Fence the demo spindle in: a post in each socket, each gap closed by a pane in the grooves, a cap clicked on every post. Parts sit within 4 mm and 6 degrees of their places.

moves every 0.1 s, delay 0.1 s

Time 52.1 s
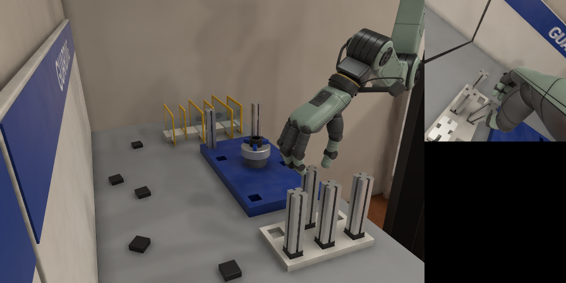C524 R550584411500600500406500467046t519524648i528589650m505589650r484589646e629553488

hold
R500502501
R499505501
R499509502
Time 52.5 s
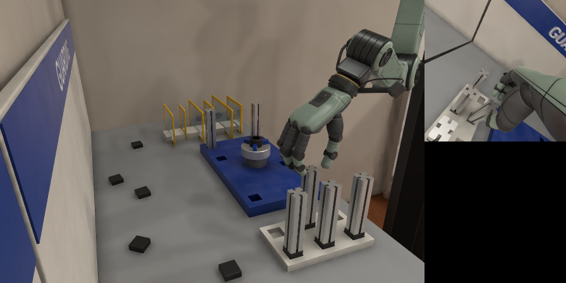C524 R550585411500600500406500467046t519524648i528589650m505589650r484589646e630553489

R499511502
R500511501
R500510500
R500508500
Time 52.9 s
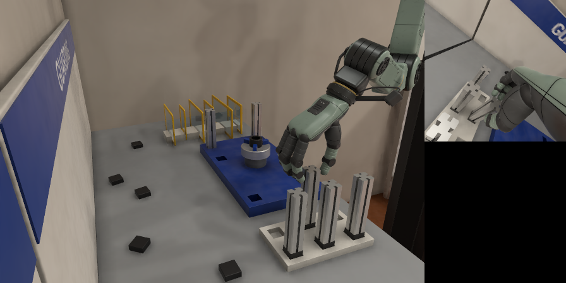C524 R550589411500600500406500467046t519524648i528589650m505589650r484589646e630554490

R500506501
hold
R500501500
hold
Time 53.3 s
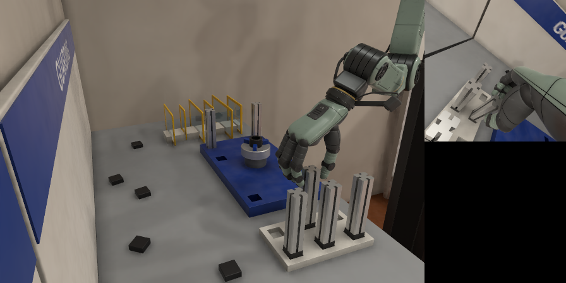C524 R550592412500600500406500467046t519524648i528589650m505589650r484589646e631554490

hold
Rt500501500i500499500m500499500r500498500
Rt500504500i500496500m500495500r500494500
Rt500508500i500492500m500492500r500491500
Rt500510500i500490500m500489500r500490500
Rt500510500i500489500m500489500r500489500
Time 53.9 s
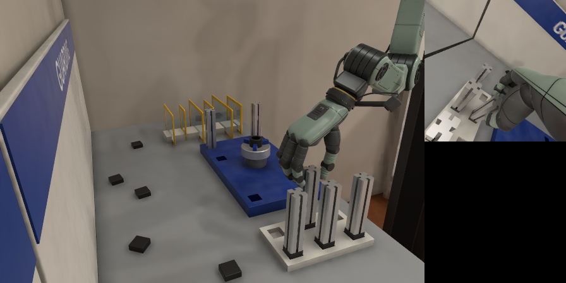C524 R550592412500600500406500467035t519529648i528583650m505583650r484582646e631554490

Rt500509500i500490500m500495500r500494500
Rt500499500i499500500m500500499r500496500
Rt501510497i499494498m500495498r500498500
Rt502517495i499491497m500493498r500496500
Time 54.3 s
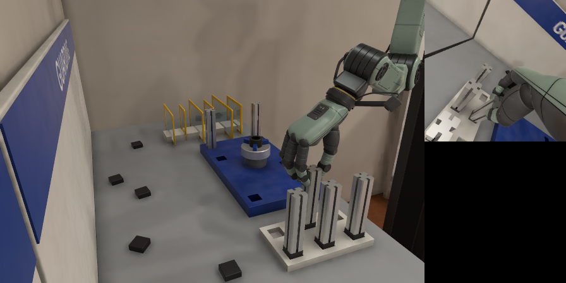C524 R550592411500600500406500467022t520535649i527575650m505576650r484574646e631554490

Rt501512497i500493498m500495499
Rt501514497i500492498m500495499
Rt501516495i500490497m500494498
Rt501518495i500489497
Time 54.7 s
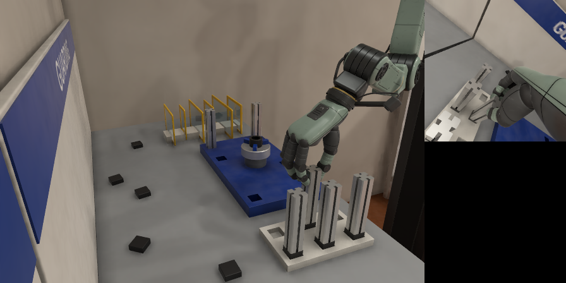C524 R550592412500600500406500467019t520537648i527575650m505575650r484570646e631554490

Rt501519494i500488496m500492497r500499500
hold
Rt502519494i499487496
R500497501
R500494501t502520493m501492497
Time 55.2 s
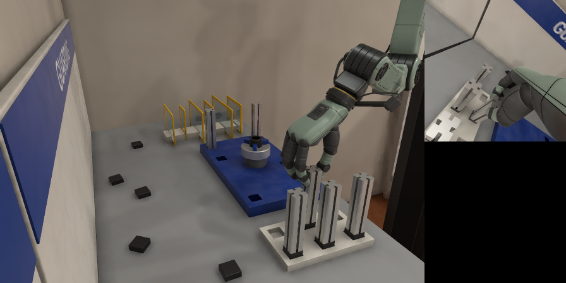C524 R550591411500600500406500467018t519538648i527574650m505574650r484569646e631554490

R500491500t502522492i500485495
R500489500t502523492m501491497
R500487500
R500487500t503526491i499483494m500490496
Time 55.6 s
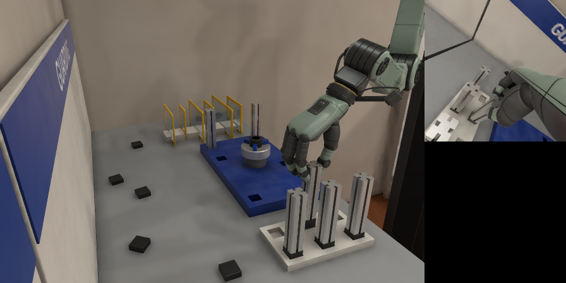C524 R550588412500600500406500467018t519538648i527574650m505574650r484569646e630554489

R500490500t503527490
R500494499
Rm501490496
R500498500
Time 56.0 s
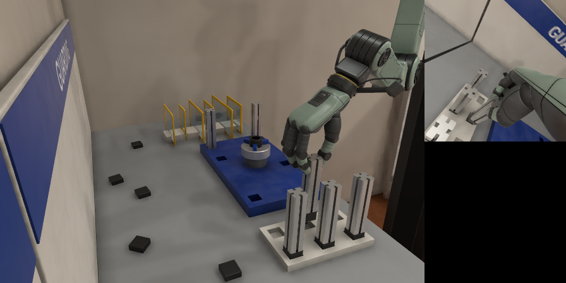C524 R550584411500600500406500467017t519538648i526574650m505574650r484569646e629553489

hold
hold
R500493500
R499486502
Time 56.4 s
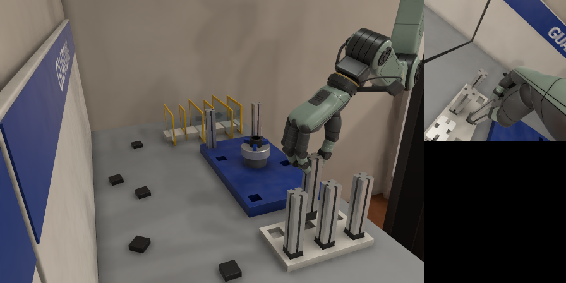C524 R550584411500600500406500467017t519538648i526574650m505574650r484569646e629553488

R494482508
R488483517
R481490526
R476497534
